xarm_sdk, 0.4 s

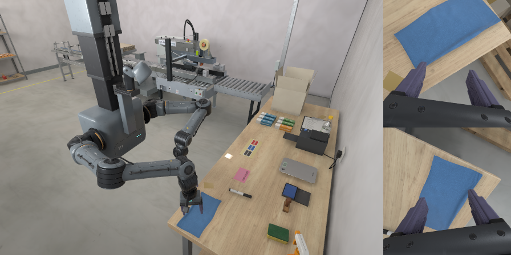R 568 -87 1009, 8 7 -99, -84 -54 -11, 74. L 456 57 982, 44 -25 -87, -66 -74 -12, 74. Base. Camera 910 -649 1898, -45 72 -53, 85 53 0
right.set_servo_cartesian([567.6, -87.4, 1009.1, -173.7, 0.9, -57.1])
right.set_gripper_position(673)
left.set_servo_cartesian([456.1, 57.2, 981.7, -171.9, -29.1, -45.6])
left.set_gripper_position(673)
base.move(0.0, 0.0, 0.0)

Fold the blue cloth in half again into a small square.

right.set_servo_cartesian([593.6, -55.4, 1002.9, -179.6, 0.2, -34.0])
left.set_servo_cartesian([461.3, 30.1, 977.4, -179.7, -31.5, -21.6])
base.move(-0.1, -0.1, 0.0)
